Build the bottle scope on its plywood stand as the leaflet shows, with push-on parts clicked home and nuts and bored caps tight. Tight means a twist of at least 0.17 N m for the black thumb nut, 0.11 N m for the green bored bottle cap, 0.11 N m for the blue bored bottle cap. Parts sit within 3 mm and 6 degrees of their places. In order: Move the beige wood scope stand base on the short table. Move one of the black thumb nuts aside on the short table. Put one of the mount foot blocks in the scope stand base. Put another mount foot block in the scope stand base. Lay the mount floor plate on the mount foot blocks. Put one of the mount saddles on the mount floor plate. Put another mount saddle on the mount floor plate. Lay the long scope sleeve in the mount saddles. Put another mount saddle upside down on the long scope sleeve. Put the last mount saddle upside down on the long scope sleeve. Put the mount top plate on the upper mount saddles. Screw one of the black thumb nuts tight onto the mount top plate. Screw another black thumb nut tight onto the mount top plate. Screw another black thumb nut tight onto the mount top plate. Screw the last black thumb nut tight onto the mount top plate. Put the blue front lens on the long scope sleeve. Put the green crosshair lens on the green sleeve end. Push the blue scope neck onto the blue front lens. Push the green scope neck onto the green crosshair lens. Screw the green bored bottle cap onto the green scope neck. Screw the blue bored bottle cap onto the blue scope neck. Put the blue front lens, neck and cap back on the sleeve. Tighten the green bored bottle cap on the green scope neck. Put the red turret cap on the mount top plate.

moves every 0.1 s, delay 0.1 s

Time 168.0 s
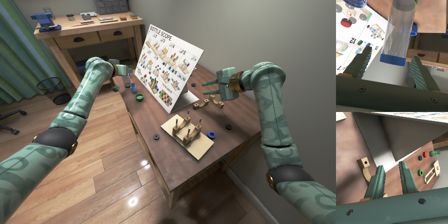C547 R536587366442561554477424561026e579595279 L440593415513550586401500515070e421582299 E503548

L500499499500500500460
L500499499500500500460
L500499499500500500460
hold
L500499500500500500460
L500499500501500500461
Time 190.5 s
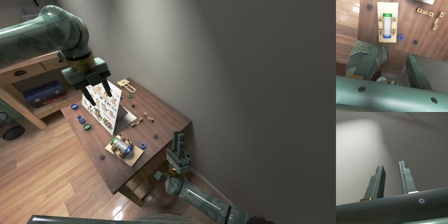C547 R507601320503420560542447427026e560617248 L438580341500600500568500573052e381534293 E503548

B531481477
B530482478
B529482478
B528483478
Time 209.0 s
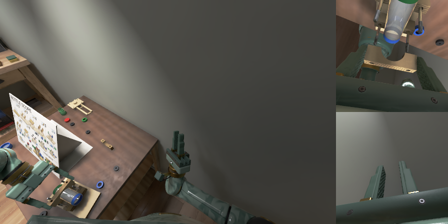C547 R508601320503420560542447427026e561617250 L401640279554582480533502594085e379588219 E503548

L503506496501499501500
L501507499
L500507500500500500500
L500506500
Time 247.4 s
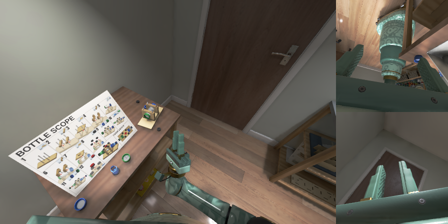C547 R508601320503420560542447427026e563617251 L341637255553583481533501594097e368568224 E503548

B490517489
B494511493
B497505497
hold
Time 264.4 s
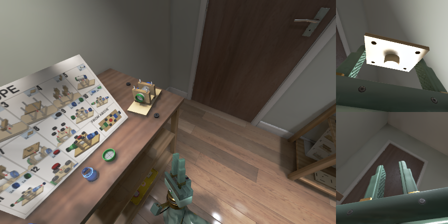C547 R506600297503420560542446427026e564618231 L409498374505510599406467508085e370539276 E503548

B480502468
B474503456
B468504445
B462506436
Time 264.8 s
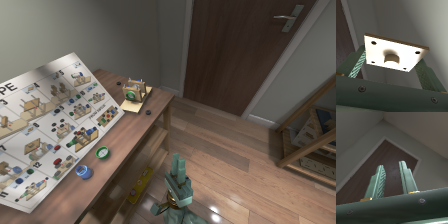C547 R506599297503420560542446427026e564618232 L409498374505510599406467508085e370539276 E503548

B458506430
B457506427
B457507426
B458506429
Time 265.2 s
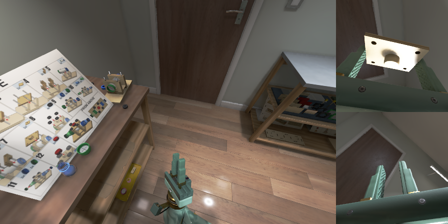C547 R506599297503420560542446427026e564618232 L409498374505510599406467508085e370539276 E503548

B460505433
L501502502 B464505441
R499500502500500500500 B470504451
B477503462
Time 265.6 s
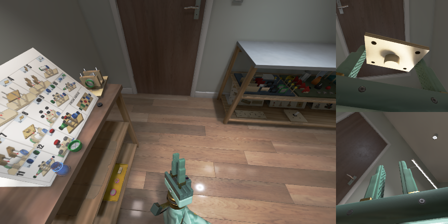C547 R506599297503420560542446427026e564618230 L409498374504510599406467507085e371539277 E503548

B485502475
B494500489
hold
R500501502
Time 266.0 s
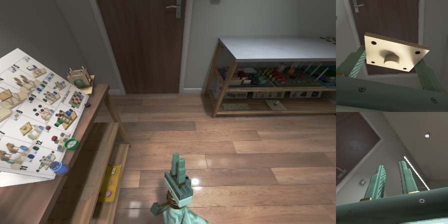C547 R506599298503420560542447427026e564618233 L409498374505510599406467507085e371539277 E503548

hold
hold
L495510503497499499500
L489521505494498497500
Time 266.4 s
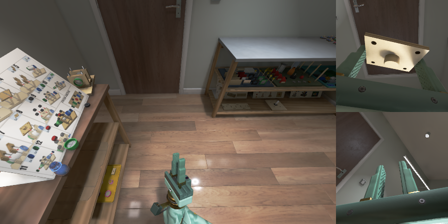C547 R506599298503420560542447427026e564618232 L409499374505510599406468508085e370539276 E503548

L481538507488497494500
L473553509483496493500
L469561510480494491500
L468565509478493490500
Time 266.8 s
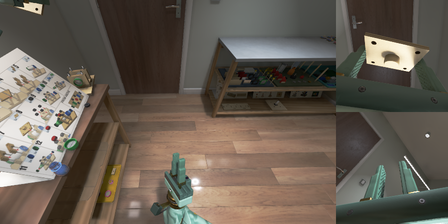C547 R506599297503420560542446427026e564618232 L398519377500532595402480507085e368542272 E503548

L468566508475491490500
L467567508474489490500
L469567508474488490500
L499502503500500500500 B500500500
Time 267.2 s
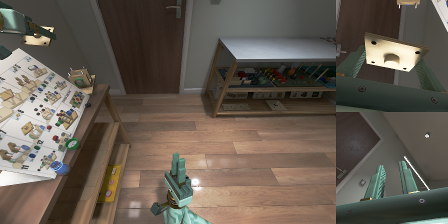C547 R506599298503420560542447427026e564618233 L388539379496555583400492501085e369543274 E503548

hold
hold
hold
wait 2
Le499495499
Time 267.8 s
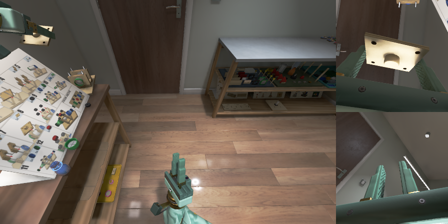C547 R506599298503420560542447427026e564618233 L387538379495555583400492500085e369543274 E503548

Le497488495
L499502502e496485492
Le497484494
Le497484493
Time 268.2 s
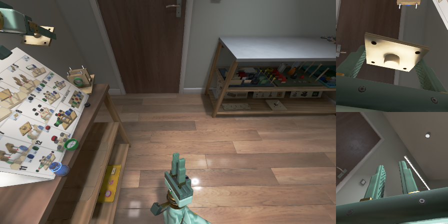C547 R506599297503420560542446427026e564618232 L388539379495556583400492500085e368537271 E503548

Le498485495
Le498486494
Le499486496
Le499486496
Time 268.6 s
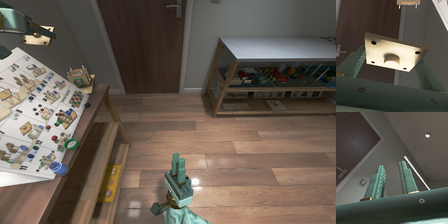C547 R506599297503420560542446427026e564618232 L388539379495556583400492500085e367531268 E503548

Re499500500 Le500487496
Re499500500 Le500486496
Le501486496
L501500499e502485496
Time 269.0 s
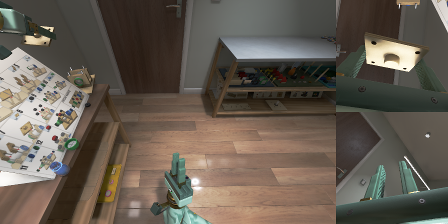C547 R506599297503420560542446427026e564618232 L388539379495556583400492500085e367527267 E503548

Le502485496
Le503484497
hold
Le502492500
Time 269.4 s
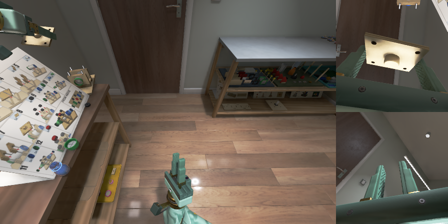C547 R506599297503420560542446427026e564618232 L388539379495556583400492500085e368520265 E503548

hold
hold
L501499500
L505495502
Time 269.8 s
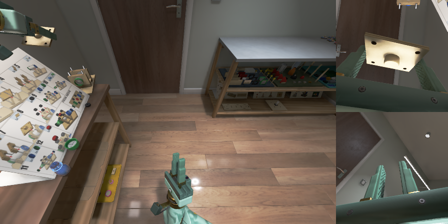C547 R506600297503420560542446427026e564618232 L388540379495556583400492500085e368518265 E503548

L510491505e504500509
L519484511e509498517
L527478516e516489523
L531473518500500500500
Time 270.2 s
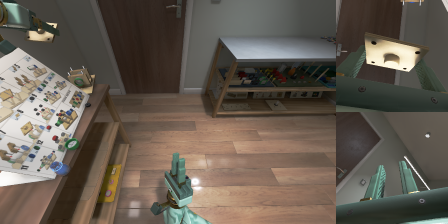C547 R506600297503420560542446427026e564618232 L394534383495556583400492500085e373515272 E503548

L530473517
L522480512
L514488507
L506494503
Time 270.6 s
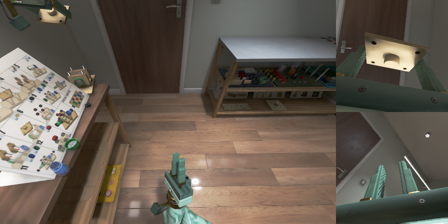C547 R506600297503420560542446427026e564618232 L405525389495556583400492500085e380509279 E503548

hold
hold
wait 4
L499499499
hold
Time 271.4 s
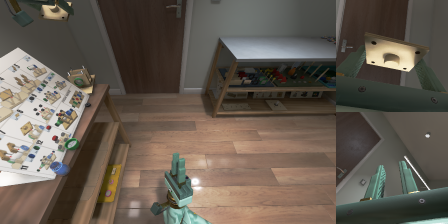C547 R506600297503420560542446427026e564618232 L406524390495556583400492500085e381509279 E503548

L500499499
hold
B499500501
B495499511
R500499499 B488496528
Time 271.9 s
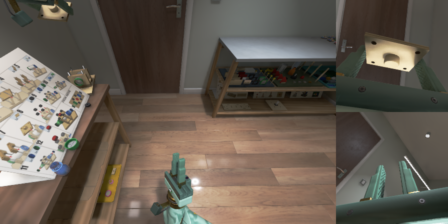C547 R506600297503420560542446427026e564618232 L405524390495556583400492500085e381509279 E503548

B481494542
B479494548
B481495543
B487496528
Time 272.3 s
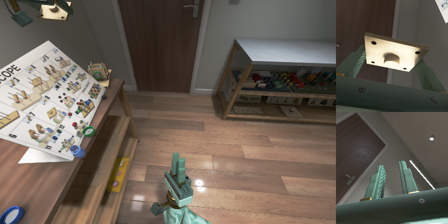C547 R506599298503420560542447427026e564618232 L405524390495556583400492500085e380509277 E503548

B496501514
B503513514
B506527526
B508538538
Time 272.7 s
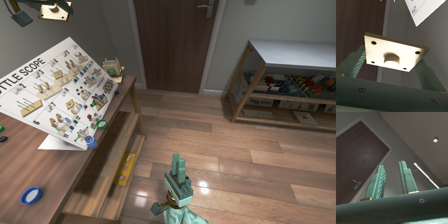C547 R506600297504420560542447427026e563618232 L406523390495556583400491500085e379509279 E503548

B509544543
B509541540
B507531530
B504517516
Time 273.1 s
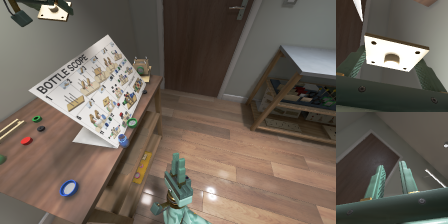C547 R507600297503420560542446427026e564618232 L406524390496556583400492500085e379509278 E503548

hold
hold
hold
hold
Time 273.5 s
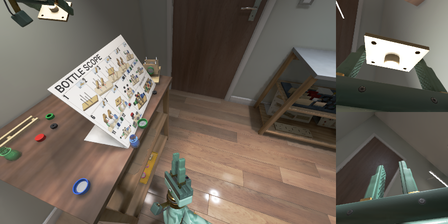C547 R506600297503420560542446427026e564618232 L406524390495556583400492500085e380509279 E503548

hold
hold
hold
hold
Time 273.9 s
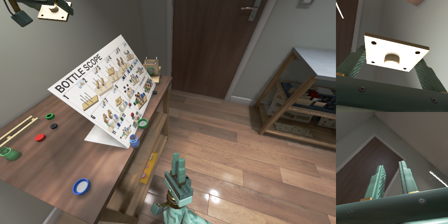C547 R506600297503420560542446427026e564618232 L406524390495556583400492500085e381509279 E503548

hold
B500494502
B501483507
B501475511
B501476510
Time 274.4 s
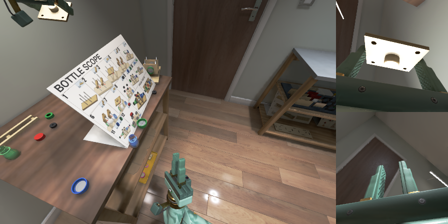C547 R507600297503420560542446427026e565618232 L406524390496556583400492500085e381509279 E503548

hold
hold
hold
hold
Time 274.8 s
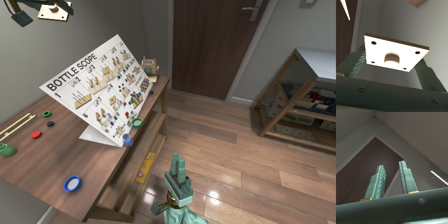C547 R507600297503420560542446427026e565618232 L405524390495556583400492500085e381509279 E503548

hold
Re503499506
Re508498518
Re510497526
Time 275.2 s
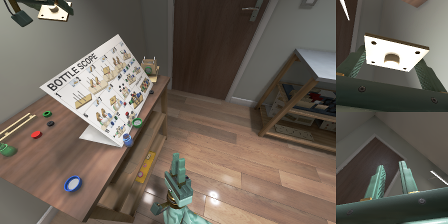C547 R506600297503420560542446427026e565618233 L406524390495556583400492500085e381509279 E503548

Re509495528
Re507494527
Re505494527
R500499500
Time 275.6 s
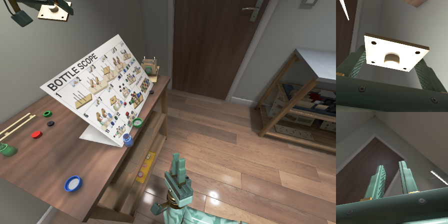C547 R506600297503420560542446427026e569616244 L406524390495556583400492500085e381509279 E503548

Re500498508
hold
hold
hold
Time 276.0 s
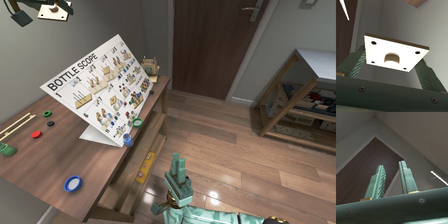C547 R506600297503420560542446427026e570614249 L406524390495556583400492500085e381509279 E503548

R498499505497498499500
R494498512492494498500
R490497522485490497500
R486497530478486496500
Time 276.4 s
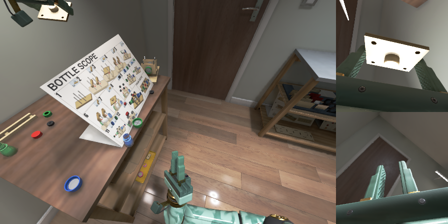C547 R504599301498426567545439435026e573613253 L406524390495556583400492500085e381509279 E503548

R483496535474483495500
R481497536472481495500e525479530
R479497536472480494500
R480497534471481494509
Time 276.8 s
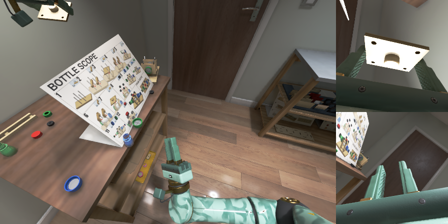C547 R497598317474457587552418476026e583604265 L406524390495556583400492500085e381509279 E503548

R482498530470483495500e517474528
R483498525468486495509e512472530
R483498522467487495500e507469532
R483497519467487495503e504464535
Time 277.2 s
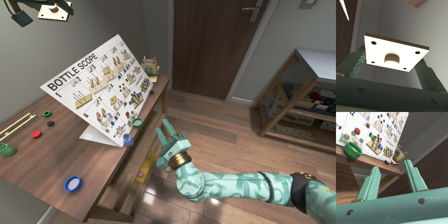C547 R489597330451501587546415527044e588592278 L406524390495556583400492500085e381509279 E503548

R484497511468489494500e499460536
R485497501467491494500e494456536
R485496492466492493500
R485495486466492492500
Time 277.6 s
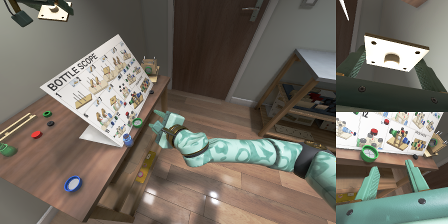C547 R483597334441539571534432565047e587579289 L406524390495556583400492500085e381509279 E503548

R484493480466494491500
R484491475467496489500
R484491472468497488500
R486491474471497489500
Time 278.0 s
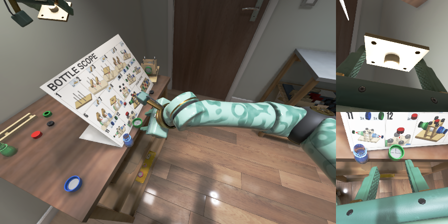C547 R475593324445577532518474595047e575556303 L406524390495556583400492500085e381509279 E503548

R490493480479498492500
R494495487487499495500
R497498494493500498500 L500499499
R499499498
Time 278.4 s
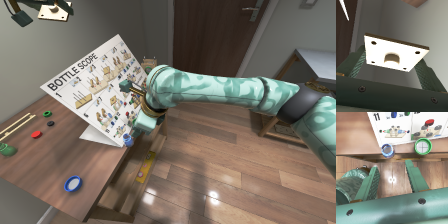C547 R471591317453588509514498599047e569549305 L406524390495556583400492500085e381509279 E503548

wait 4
R500500499
hold
hold
hold
R495504500
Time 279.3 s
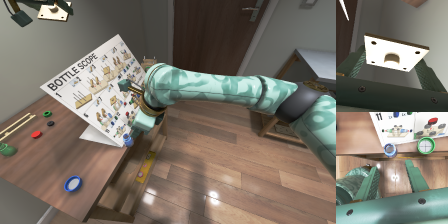C547 R471591317453588507515500599047e568549305 L405524390495556583400492500085e381509279 E503548

R490510501
R486513501
R485514500
R485515500
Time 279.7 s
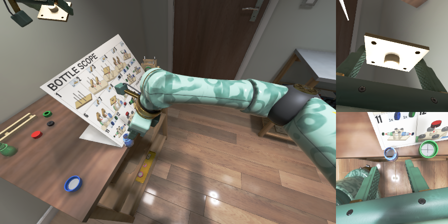C547 R467595317453588507515500599047e565552305 L405524390495556583400492500085e381509279 E503548

R485516501
R487515501
R491513500
R493512500
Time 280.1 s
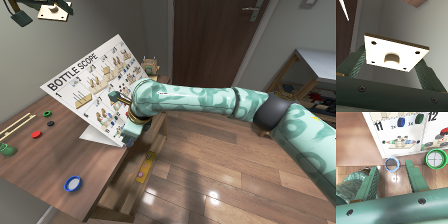C547 R461601317454588507514500599047e558556305 L405524390495556583400492500085e381509279 E503548

R494510500
R497506500
hold
hold
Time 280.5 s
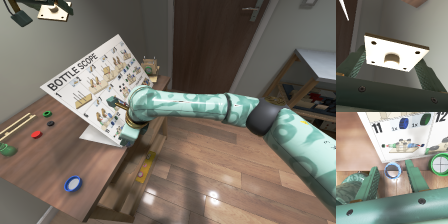C547 R458606318453588507515500599047e556559304 L405524390495556583400492500085e381509279 E503548

R500499500500500500497
R500499500500500500497
hold
R500499499500500500497
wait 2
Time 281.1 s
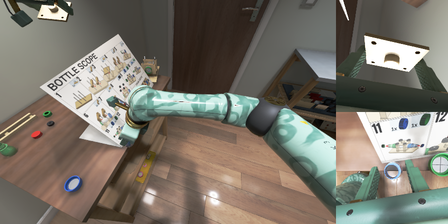C547 R458606318453588507515500599045e556559304 L405524390495556583400492500085e381509279 E503548

R501499500500500500497
hold
R500499499500500500497
R500500499
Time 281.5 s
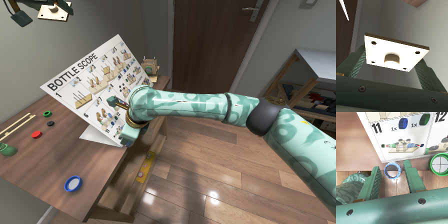C547 R458606318453588507515500599038e556559304 L405524390495556583400492500085e381509279 E503548

R500500499500500500497
hold
R500499500500500500497
hold
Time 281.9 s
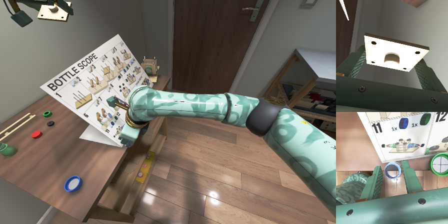C547 R458606318453588507515500599032e556559304 L405524390495556583400492500085e381509279 E503548

R500499499501500500497
hold
R500500500500500500497
R500500500
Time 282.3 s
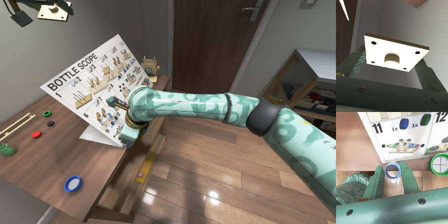C547 R458606318453588507515500599029e556559304 L405524390495556583400492500085e381509279 E503548

R500499499500500500497
hold
R501500499500500500497
hold
